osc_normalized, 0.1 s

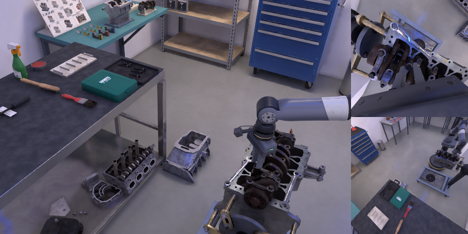R 628 185 1021, 0 0 -100, 73 -69 0, 22. Base. Camera 482 1103 1864, 37 -71 -60, -88 -47 2

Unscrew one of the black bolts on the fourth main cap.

[0.001, -0.004, -0.013, 0.000, 0.000, 0.000, 0.60, 0.000, 0.000, 0.000]
